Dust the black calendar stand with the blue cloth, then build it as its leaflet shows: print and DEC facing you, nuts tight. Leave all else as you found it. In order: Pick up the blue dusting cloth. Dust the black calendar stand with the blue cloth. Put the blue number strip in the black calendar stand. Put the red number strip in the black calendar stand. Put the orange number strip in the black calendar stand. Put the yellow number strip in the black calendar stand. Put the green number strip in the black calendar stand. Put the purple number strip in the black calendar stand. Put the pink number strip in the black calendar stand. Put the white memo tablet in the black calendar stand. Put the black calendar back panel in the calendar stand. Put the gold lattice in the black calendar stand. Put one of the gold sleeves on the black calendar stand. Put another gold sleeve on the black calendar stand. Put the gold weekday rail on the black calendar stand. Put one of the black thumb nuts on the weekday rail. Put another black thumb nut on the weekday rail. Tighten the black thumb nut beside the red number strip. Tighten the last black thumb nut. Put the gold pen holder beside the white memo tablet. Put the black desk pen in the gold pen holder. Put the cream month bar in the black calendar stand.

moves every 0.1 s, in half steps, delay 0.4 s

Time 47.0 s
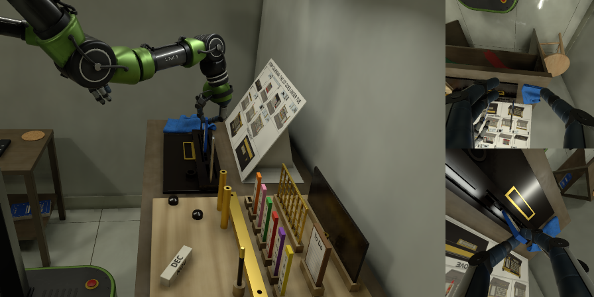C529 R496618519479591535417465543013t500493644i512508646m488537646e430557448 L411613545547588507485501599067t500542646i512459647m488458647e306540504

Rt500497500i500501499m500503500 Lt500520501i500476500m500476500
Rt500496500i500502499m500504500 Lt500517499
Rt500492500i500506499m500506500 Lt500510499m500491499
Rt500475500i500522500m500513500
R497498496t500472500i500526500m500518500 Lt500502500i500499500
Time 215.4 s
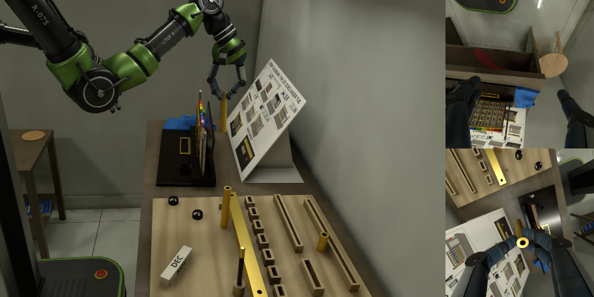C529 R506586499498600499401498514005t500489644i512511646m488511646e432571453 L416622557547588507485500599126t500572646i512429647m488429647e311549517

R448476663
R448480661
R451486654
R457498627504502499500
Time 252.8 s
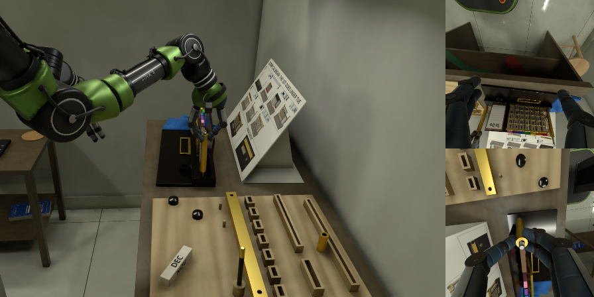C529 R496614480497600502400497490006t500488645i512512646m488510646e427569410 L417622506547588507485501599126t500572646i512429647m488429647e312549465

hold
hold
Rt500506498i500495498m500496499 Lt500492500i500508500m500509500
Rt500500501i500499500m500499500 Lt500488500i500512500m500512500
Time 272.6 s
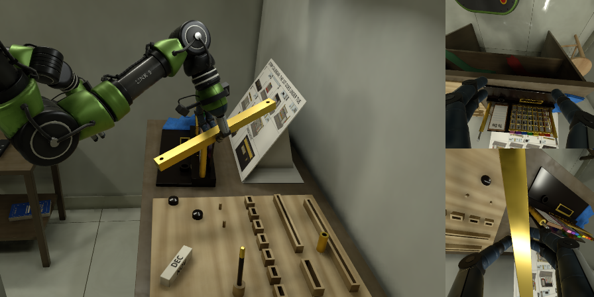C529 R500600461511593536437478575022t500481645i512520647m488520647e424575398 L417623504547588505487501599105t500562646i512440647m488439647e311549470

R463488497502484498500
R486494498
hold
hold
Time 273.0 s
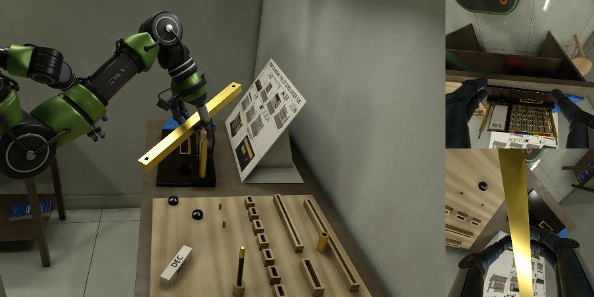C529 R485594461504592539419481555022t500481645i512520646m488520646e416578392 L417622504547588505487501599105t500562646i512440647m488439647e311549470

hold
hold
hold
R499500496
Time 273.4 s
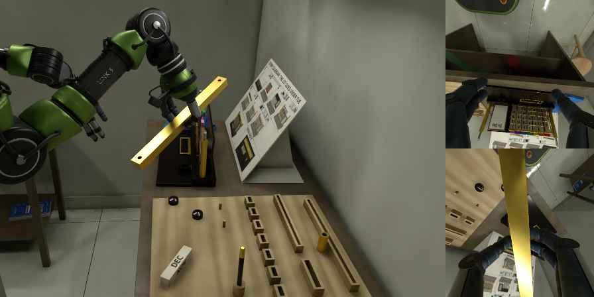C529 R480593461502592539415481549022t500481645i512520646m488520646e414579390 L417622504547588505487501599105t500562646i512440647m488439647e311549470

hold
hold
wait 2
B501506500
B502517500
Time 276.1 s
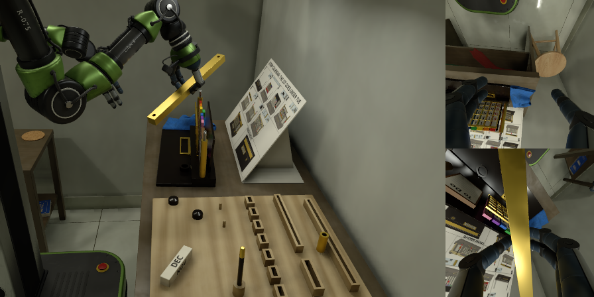C529 R479593520502592540415481549022t500481645i512520646m488520646e412579450 L415622564547588506487501599105t500562646i512440647m488439647e309549530

R519498491496490501500
R535498489490480503500
R545498488482468504500
R541500490478460503500
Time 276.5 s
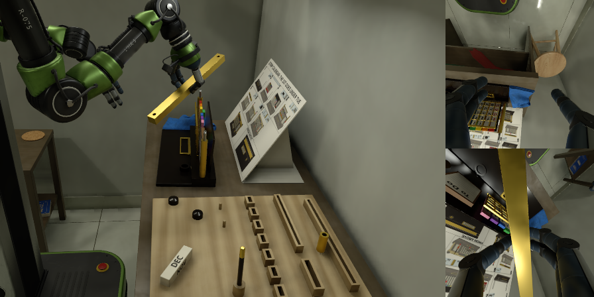C529 R479593521502592540415481549022t500481645i512520646m488520646e412579450 L415623565547588505487501599105t500562646i512440647m488439647e309549530

R535502491476454503500
R529506492476452503500
R525508492474450504500
R521512493474450502500
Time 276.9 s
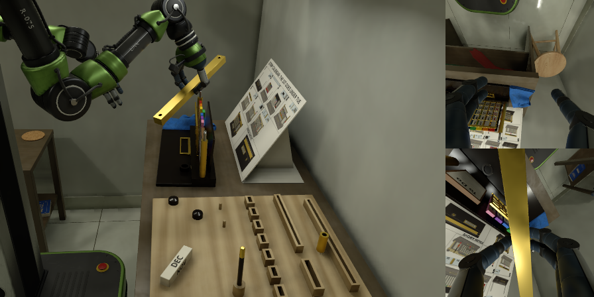C529 R482593519498593536411482542022t500481645i512520646m488520646e415578452 L415622564547588505487501599105t500562646i512440647m488439647e309549530

R520516495474452500500
R518522496474454500500
R514530496480462499500
R508536497484470500500
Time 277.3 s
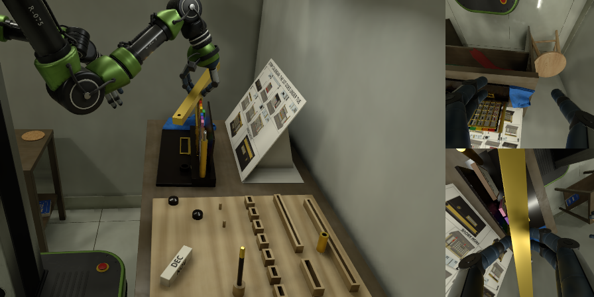C529 R487594518488597521404484521022t500481645i512520646m488520646e421576456 L415623564547588505487501599105t500562646i512440647m488439647e309549530

R504530497492482499500
hold
hold
hold
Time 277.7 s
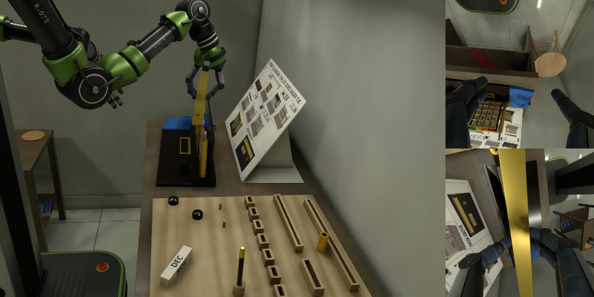C529 R490598517484599504401484498022t500481645i512520646m488520646e424574460 L415623564547588505487501599105t500562646i512440647m488439647e309549530

hold
hold
R500500498501500504500
R502502500501500508500
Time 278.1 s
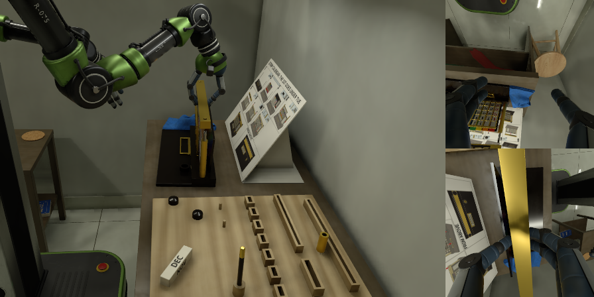C529 R491602517484599499402484491022t500481645i512520646m488520646e424574460 L415623564547588505487501599105t500562646i512440647m488439647e309549530

R504504499502502512500
R506506499502502514500
R504506497
R502506498
R500506498
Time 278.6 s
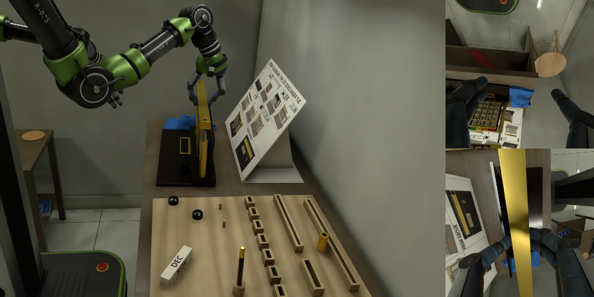C529 R491602517482598499402482491022t500481645i512520646m488520646e425573460 L415623564547588505487501599105t500562646i512440647m488439647e309549530

R498506498
R496506499501500496500
R496506499501500494500
R494506497502500488500
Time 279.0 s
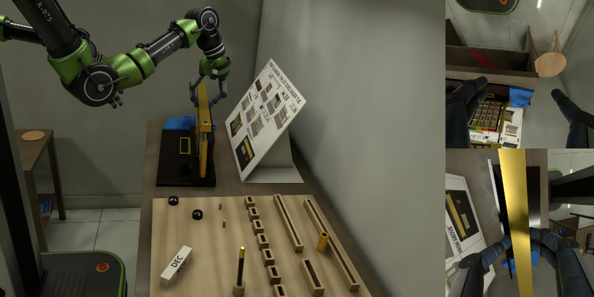C529 R492604517477597500403477491022t500481645i512520646m488520646e427572461 L415623564547588505487501599105t500562646i512440647m488439647e309549530

R491506495502500486500
R491506495
R494504497
R496506499
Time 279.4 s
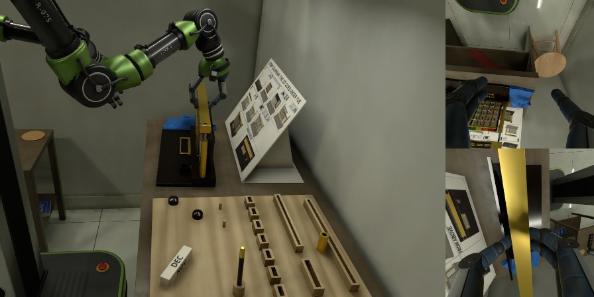C529 R492605517480598500402480491022t500481645i512520646m488520646e426573460 L415623564547588505487501599105t500562646i512440647m488439647e309549530

hold
R496504501
R496502501
R496504501498500502500
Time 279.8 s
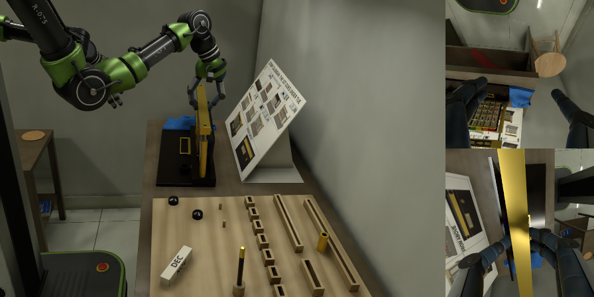C529 R491606517485599501402485491022t500480645i512520646m488520646e423574458 L415623564547588505487501599105t500562646i512440647m488439647e309549530

R498506500499500506500
R502508500500500512500
R504510497500500514500
R504512497500500512500
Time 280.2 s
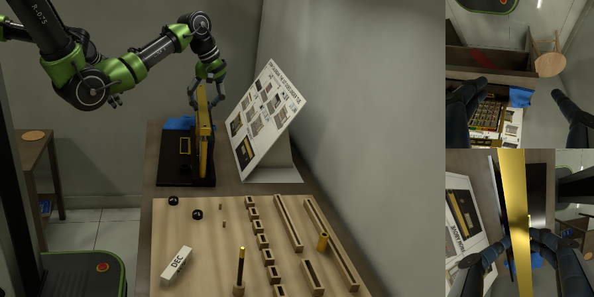C529 R491606517485599501402485491022t500480645i512520646m488520646e423574458 L415623564547588505487501599105t500562646i512440647m488439647e309549530

R502512498499500508500
R500512498
R500512498
R498512498
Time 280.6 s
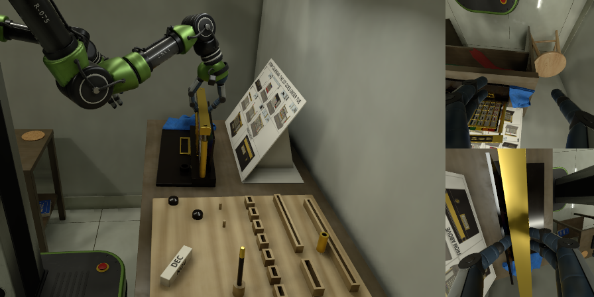C529 R492608517479598500403479491022t500480645i512520646m488520646e425574459 L415623564547588505487501599105t500562646i512440647m488439647e309549530

R498512498
hold
Rt500520493i500484495m500482493
hold
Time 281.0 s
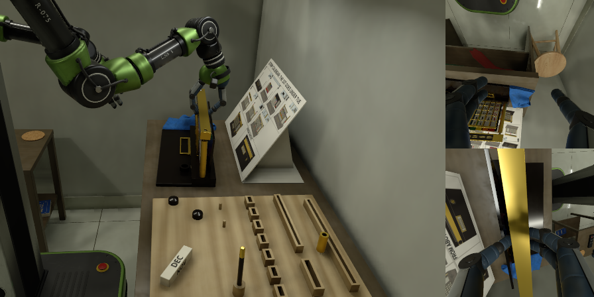C529 R492610517476597500403476491022t500480645i512520646m488520646e426573460 L415623564547588505487501599105t500562646i512440647m488439647e309549530

hold
Rt500511496i500491497m500490496
Rt500501500i500499500m500499500
Rt500499500i500501500m500501500
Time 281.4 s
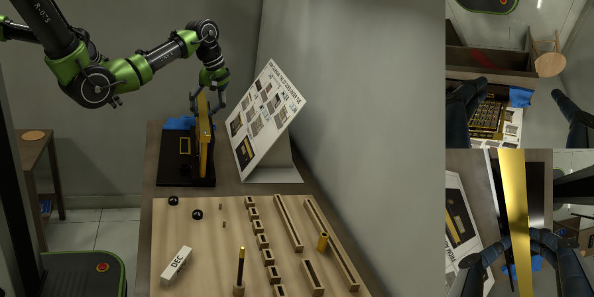C529 R492611517477597500403477491022t500480645i512520646m488520646e426573459 L415622564547588505487501599105t500562646i512440647m488439647e309549530

Rt500498500i500503500m500503500
Rt500497500i500503500m500503500
Rt500493500i500507500m500507500
R500500498t500487500i500511500m500511500
Rt500490500i500509500m500509500
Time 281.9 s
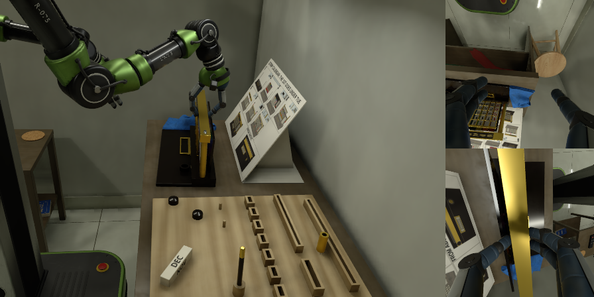C529 R492611517477597500403477491025t500479646i512521647m488521647e426573459 L415623564547588505487501599105t500562646i512440647m488439647e309549530

hold
hold
R498486498
R498462498
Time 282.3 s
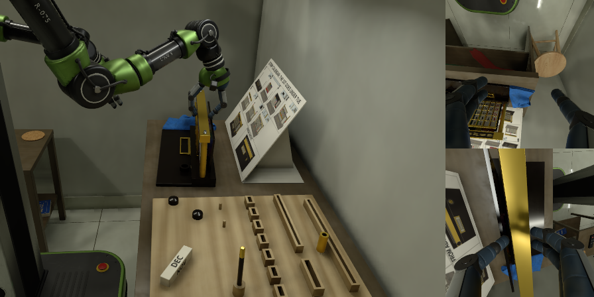C529 R492611517476597500403477491039t500472646i512527647m488528647e426573459 L415623564547588505487501599105t500562646i512440647m488439647e309549530

R492438483502502498500
R479424450503506494500
R461430411503510490500
R446446376504512485500
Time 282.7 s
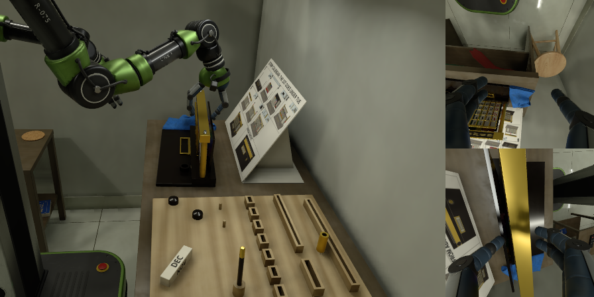C529 R492611517476597500403477491050t500466646i512533647m488533647e426573459 L415623564547588505487501599105t500562646i512440647m488439647e309549530

R435474356504512483500
R432506346502512484500
R438538345500510484500
R446566348496510484500
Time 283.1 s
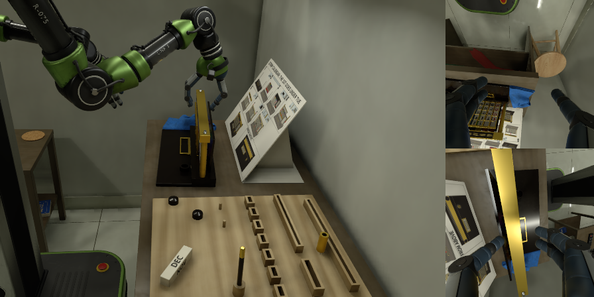C529 R490601512479598501402480493050t500466646i512533647m488533647e424575457 L416623565547588505487501599105t500562646i512440647m488439647e309549530

R462586356494510485500
R476600362492512487500
R490612370492512489500
R502622383495514491500
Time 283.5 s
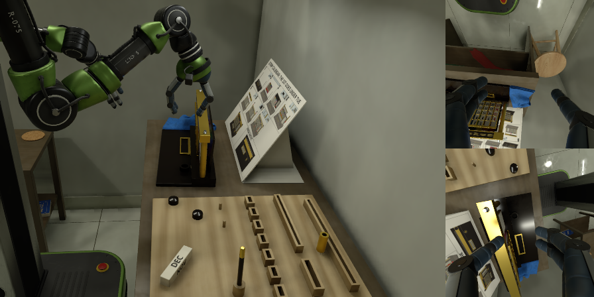C529 R480600489489599505401489500050t500466646i512533647m488533647e407581441 L415622564547588505487501599105t500562646i512440647m488439647e309549530

R504624402495512493500
R505616433497508494500
R503592461
R501558482499502496500
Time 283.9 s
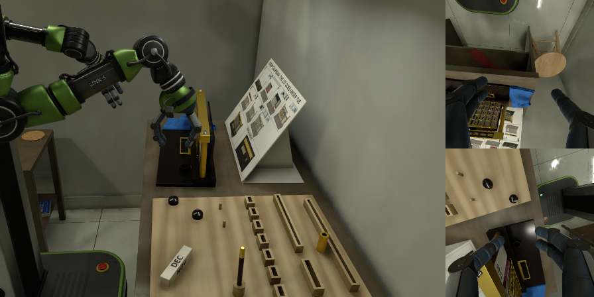C529 R476617464497600502400497507050t500466646i512533647m488533647e384581427 L415622564547588505487501599105t500562646i512440647m488439647e309549530

hold
R502510498
hold
hold
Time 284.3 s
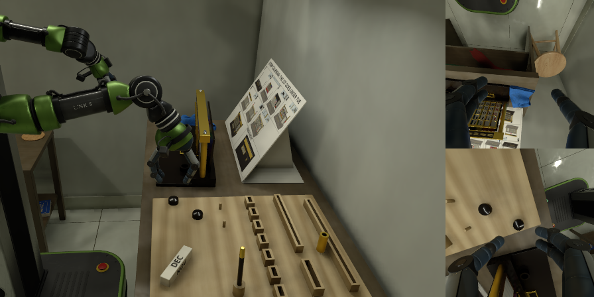C529 R477634454499600500401499511050t500466646i512533647m488533647e379580426 L415622564547588505487501599105t500562646i512440647m488439647e309549530

hold
hold
hold
hold
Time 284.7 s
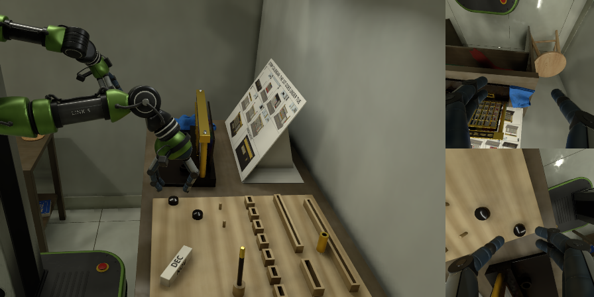C529 R477636453500600500401500511050t500466646i512533647m488533647e378580426 L415622564547588505487501599105t500562646i512440647m488439647e309549530

R502500502
hold
hold
R500500500
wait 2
R498506500t500505500i500495500m500492500
R498512500m500490500
R498518500t500505500i500495500m500495500
R498522500t500506500i500495500m500495500
R498528500t500506500i500495500
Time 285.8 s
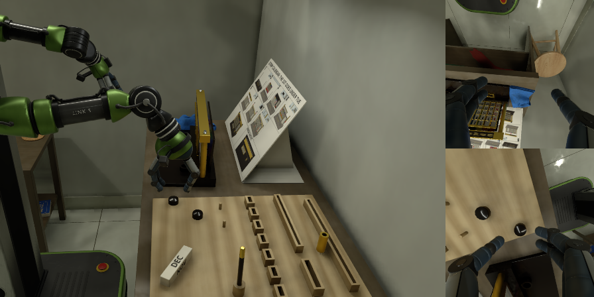C529 R477636453500600500401500511050t500466646i512533647m488533647e378580426 L415622564547588505487501599105t500562646i512440647m488439647e309549530

R498532500498500502500t500504499i500497500
R500538502t500513496i500490498m500489498
R500538502t500501500i500498500m500499500
R500528500500500500500m500501500
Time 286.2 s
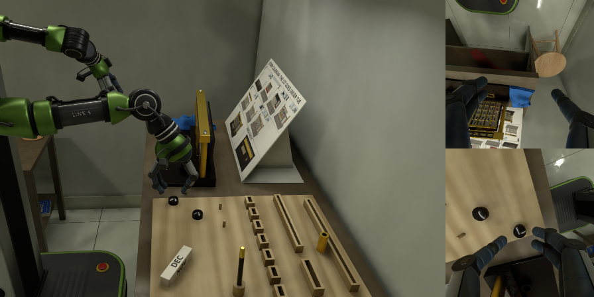C529 R477639454500600500401500511038t500471646i512528647m488526647e378580426 L415622564547588505487501599105t500562646i512440647m488439647e309549530

R500516500
hold
hold
hold
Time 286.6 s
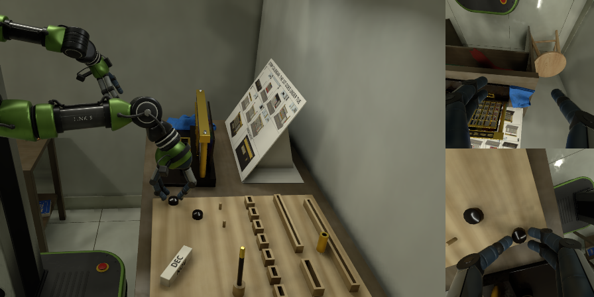C529 R477645454499600500401499512023t500480644i512521646m488519646e379581426 L415622564547588505487501599105t500562646i512440647m488439647e309549530

Rt500505500i500496500m500496500
Ri500495500
Rt500505500i500495500m500496500
Rt500505500i500495500m500495500
Rt500503499i500499500m500498500
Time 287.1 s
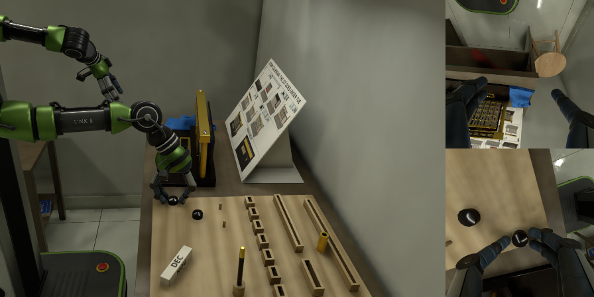C529 R477646454500600500401500511029t500476646i512523647m488523646e379581426 L415622564547588505487501599105t500562646i512440647m488439647e309549530

Rt500507497i500496498m500496498
Rt500510495i500493497m500493497
Rt500511496i500492497m500492497
Ri500492497m500491497
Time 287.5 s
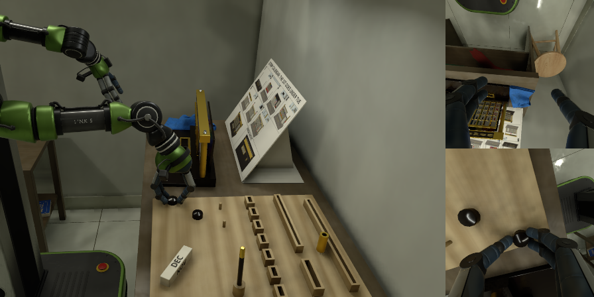C529 R477646454500600500401500511021t500481646i512518647m488519647e379581426 L415622564547588505487501599105t500562646i512440647m488439647e309549530

Rt500509497
hold
hold
R500496500
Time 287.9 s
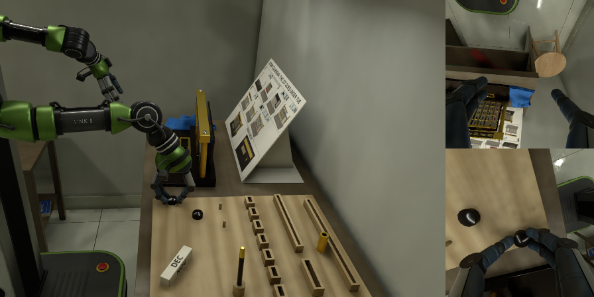C529 R477646454500600500401500511019t500482645i512518646m488520646e379581426 L415622564547588505487501599105t500562646i512440647m488439647e309549530

R500474500
R499450504
R492428531500496498500
R485418563500490498500
R478416600499484496500
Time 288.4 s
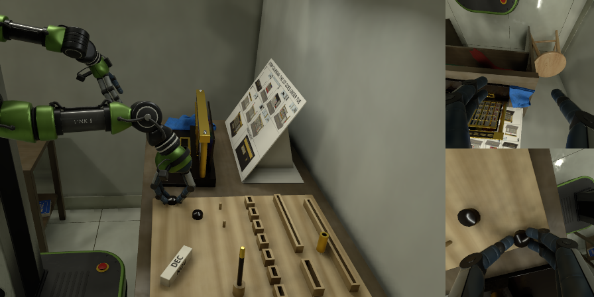C529 R477646454500600500401500511019t500482645i512518646m488519646e379580426 L415622564547588505487501599105t500562646i512440647m488439647e309549530

R475416623502480498500
R475420639502478498500
R478422644502476498500
R485424650502476500500
